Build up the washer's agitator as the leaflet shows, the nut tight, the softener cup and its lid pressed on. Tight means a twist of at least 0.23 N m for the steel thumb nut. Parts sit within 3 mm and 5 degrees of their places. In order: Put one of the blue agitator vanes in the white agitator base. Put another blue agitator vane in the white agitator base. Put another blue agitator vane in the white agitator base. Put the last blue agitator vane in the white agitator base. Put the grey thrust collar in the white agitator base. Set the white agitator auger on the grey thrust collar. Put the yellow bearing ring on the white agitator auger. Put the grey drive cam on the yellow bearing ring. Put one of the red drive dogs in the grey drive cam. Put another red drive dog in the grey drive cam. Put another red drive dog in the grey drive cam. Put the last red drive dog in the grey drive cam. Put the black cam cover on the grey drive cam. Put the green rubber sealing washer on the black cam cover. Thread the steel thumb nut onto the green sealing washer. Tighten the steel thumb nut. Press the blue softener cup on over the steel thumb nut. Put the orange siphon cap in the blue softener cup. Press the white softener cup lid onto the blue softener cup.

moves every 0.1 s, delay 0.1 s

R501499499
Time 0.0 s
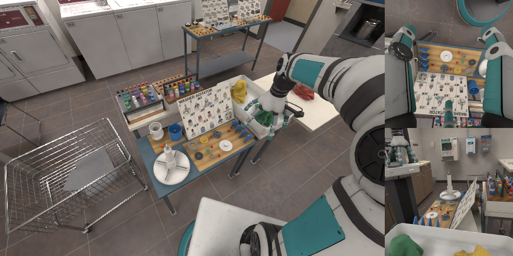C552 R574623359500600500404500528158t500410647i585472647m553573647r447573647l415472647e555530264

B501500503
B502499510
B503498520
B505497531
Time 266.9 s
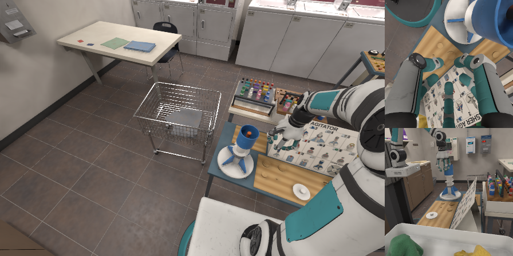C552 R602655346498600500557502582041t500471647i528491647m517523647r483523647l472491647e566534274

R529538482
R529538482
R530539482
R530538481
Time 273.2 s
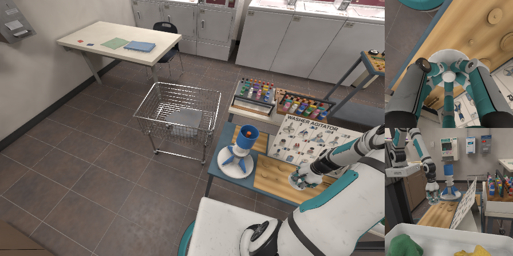C552 R637699322501600500557499582021t500482646i517494646m511515646r489515646l482494646e595550285

R471455516t500512493i485506491r510486490l516505491
R473455516
R474456516m490486490
R475455516
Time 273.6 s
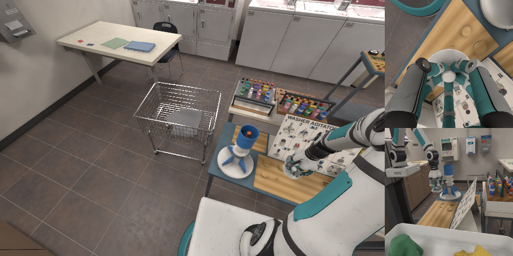C552 R624679329501600500557499582020t500482646i517494646m511515646r489515646l483494646e580539279

R476455516
R475454516
R474454517
R472457518
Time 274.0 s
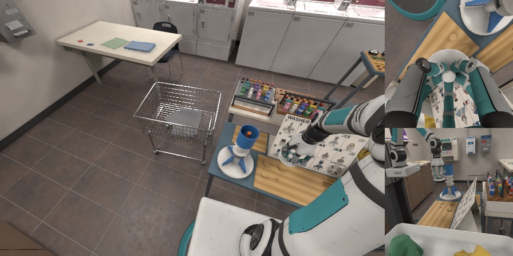C552 R611657338501600500557499582020t500482646i517494646m511515646r489514646l483494646e565532269

R470461519
R467465520
R462470520
R458476521
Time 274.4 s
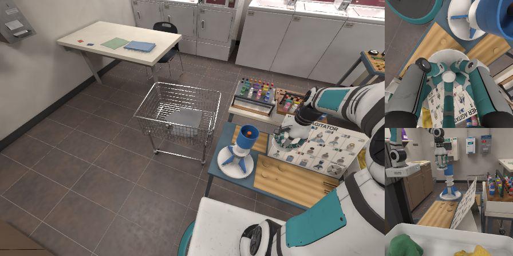C552 R599642346501600500557500582020t500482646i517494646m511515646r489514646l483494646e560530265

R456482523
R456491523
R458498522
R466503517i485505492r511487490l515505491
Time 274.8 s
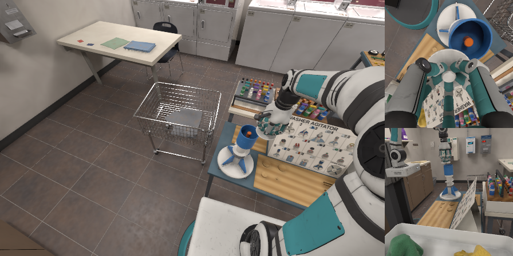C552 R577634357501600500557500582020t500482646i517494646m511515646r489514646l483494646e556530267

R475505512
R487509505t501509495i488504493m491488492r510489492l513504493
R496511501t501508496i490504495m493490493r508492494l510503495
R501507499
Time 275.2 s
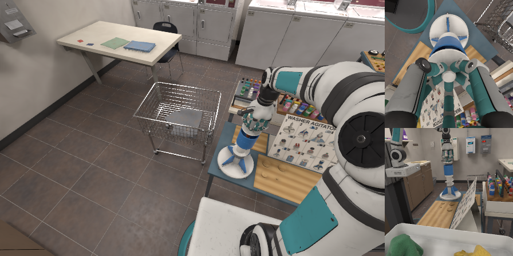C552 R568638362501600500557500582020t500482646i517494646m511514646r489515646l483494646e555531271

hold
Rr508491494
hold
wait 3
R502499498
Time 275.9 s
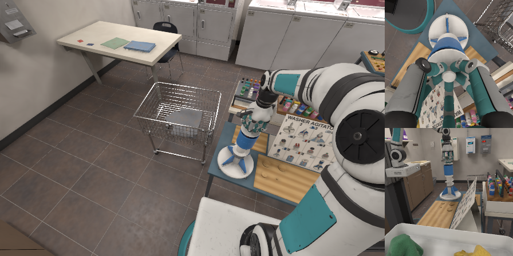C552 R568639362500600500557500582021t500482646i517494646m511515646r490515646l483494646e555532271

hold
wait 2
R501500498
R501502497
R501504497501500500500
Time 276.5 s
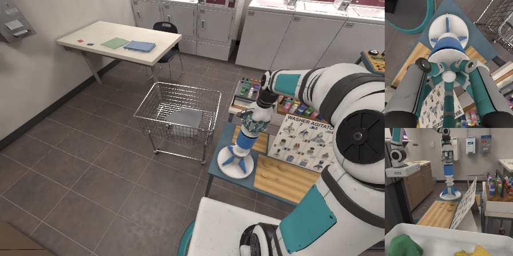C552 R568639362500600500557500582021t500482646i517494646m511515646r490515646l483494646e555531271

R500505497
R500504497
R500504498
R501504498
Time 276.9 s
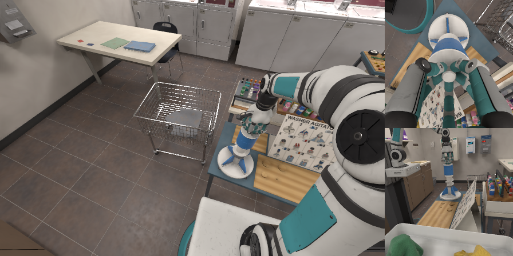C552 R568641361500600501557499582021t500482646i517494646m511515646r490515646l483494646e555531271

R501505498
R501506498t501509496i489505494m491489493r508490494
R501508498t501510495i487506493m490488492r509489492l512503493
R500509498t501511494i486506492m489486491r510487491l514504492
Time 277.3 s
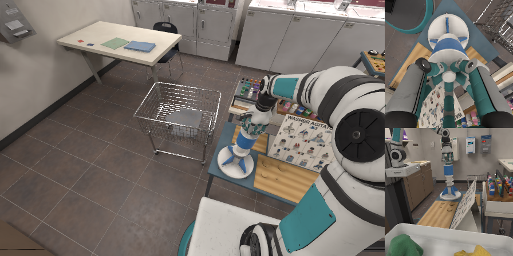C552 R568643361500600501557499582020t500482646i517494646m511515646r490515646l483494646e555532272

Ri484506490m489485490r510485490l516505490
Rl516505491
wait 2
R501505497
R501502497t500508496i488504493m492489493r508489493l512504493
R501501497t500503499i496501498m497496498r503496498l504501498
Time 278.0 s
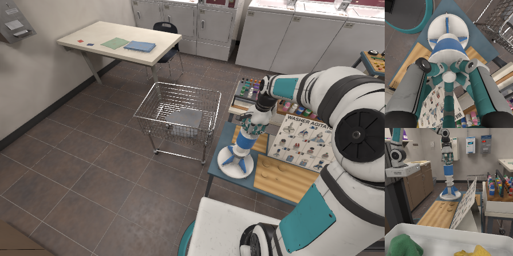C552 R568643361500600501557499582020t500482645i517494645m511515646r489515646l483495645e555532272

Rt500499500i501500500m500501500r499500500l499500500
Rr500501500
Rt500499500m500501500r500501500
Rt500499500i501500500m500501500r499501500l499500500
Rt500497500i503499500m502502500r498502500l497499500
Rt500491500i507497500m505507500r495507500l492497500
Rt500488500i511496500m507509500r493509500l489496500
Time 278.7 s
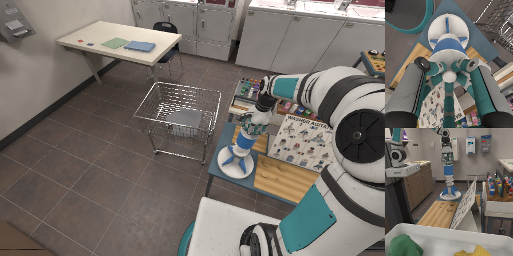C552 R568643361500600501557499582025t500480645i520494646m513517646r488517646l481494646e555532272

Rt500487501i511496501m507510501r492510501l488496501
Rt500490501i509497501m505508501r493508501l490496501
Rt500495501i504499501m502504501r497503501l495498501
Rt500501500i498501499m498498499r502497499l502501499
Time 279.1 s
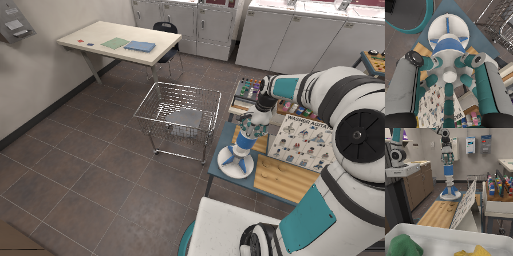C552 R568643361500600501557499582050t500466645i530490646m519526646r481527646l469490646e555532272

Rt500507499i490504497m493491497r507490497l511504497
Rt500512496i483506493m489485493r511485493l517506493
Rt500512496i485505494m491487494r509487494l515505494
Rt500509497i490503496m493491496r506491496l510503496
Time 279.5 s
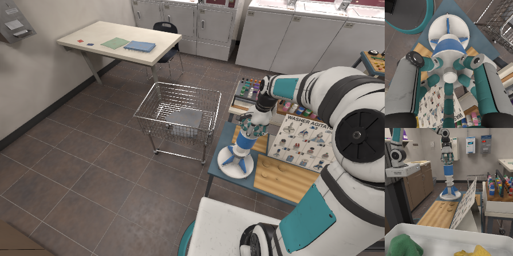C552 R568643361500600501557499582032t500473644i522493643m513519643r487518643l478493643e555532272

Rt500493504i511497505m506508504r494510505l488496506
R500497498i514497506m508511505r492512506l485495507
R500488498i515496506m508512505r492513506l485496507
R500476499i505499502m503504502r497504502l495499502
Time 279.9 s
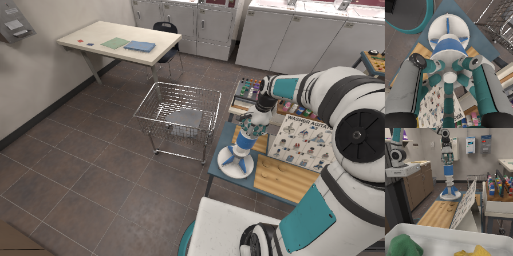C552 R568643361500600501557499582037t500473645i525492645m516521645r484521646l475492645e555532272

R500463499i499500500m499500500r501499500l501500500
R501455499i497501499m498498499r502498499l503501499
R501457499
R501464499
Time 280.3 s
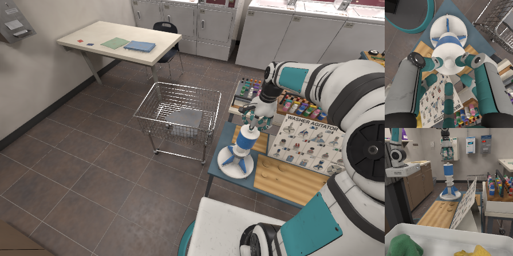C552 R568628361500600501557499582045t500470646i530491647m518525647r482525647l470490648e554530265

R502474499l501500499
R502484499
R501492499
hold
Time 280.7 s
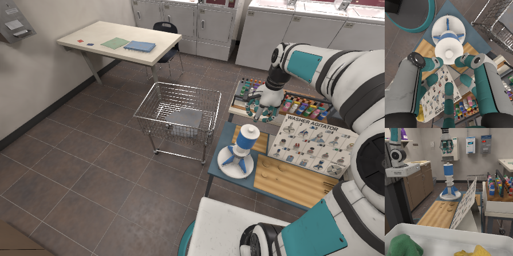C552 R568616361500600501557499582044t500470646i529491647m518525647r482525647l472491647e554529262

hold
hold
hold
hold
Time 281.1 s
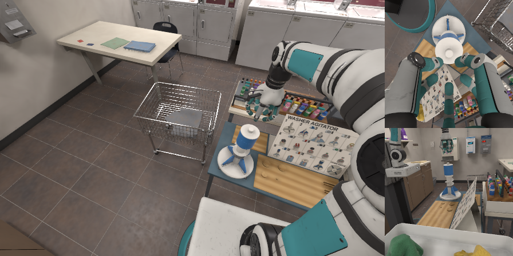C552 R568615361500600501557499582044t500470646i529491647m518525647r482525647l472491646e554529262

hold
hold
hold
hold
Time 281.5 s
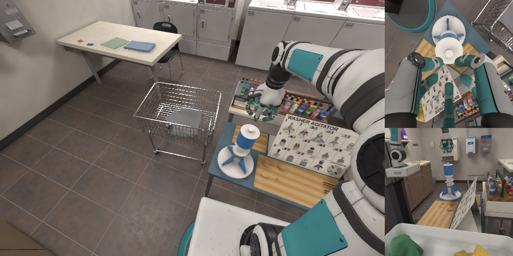C552 R568615361500600501557499582044t500470646i529491647m518525647r482525647l472491646e554529262

done
